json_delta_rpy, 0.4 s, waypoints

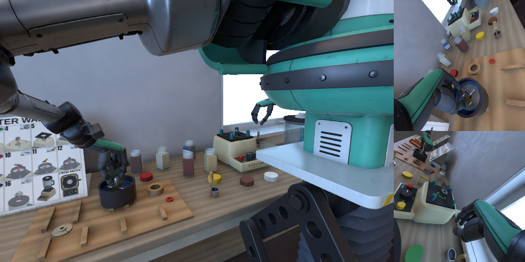R 539 -271 150, 12 24 -96, 42 87 26, 10, tips 15 35 124, 21 59 125, 4 60 125, -12 60 122, -27 62 109. L 368 402 81, 0 1 -100, -58 81 1, 13, tips 15 -27 124, 15 -66 126, 6 -43 74, -10 -40 66, -21 -39 59. Base. Camera -214 372 343, 90 -36 -24, -38 -92 -3

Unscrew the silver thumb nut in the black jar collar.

{"right": {"position": {"x": 0.5, "y": 0.0, "z": -0.3}, "grip": 0.11, "thumb": {"thumb_x": -0.1, "thumb_y": 0.0, "thumb_z": 0.0}, "index": {"index_x": 0.0, "index_y": 0.1, "index_z": -0.2}, "middle": {"middle_x": 0.0, "middle_y": -0.1, "middle_z": -0.3}, "ring": {"ring_x": 0.0, "ring_y": -0.1, "ring_z": 0.0}, "little": {"little_x": -0.1, "little_y": -0.1, "little_z": 0.0}}, "left": {"position": {"x": -2.6, "y": -1.1, "z": 0.0}, "grip": 0.00, "thumb": {"thumb_x": 0.1, "thumb_y": -7.9, "thumb_z": 0.1}, "index": {"index_x": 1.0, "index_y": 9.5, "index_z": 0.1}, "middle": {"middle_x": -0.4, "middle_y": -0.2, "middle_z": -0.3}, "ring": {"ring_x": -0.1, "ring_y": -0.9, "ring_z": -1.7}, "little": {"little_x": 0.1, "little_y": -0.9, "little_z": -0.5}}}
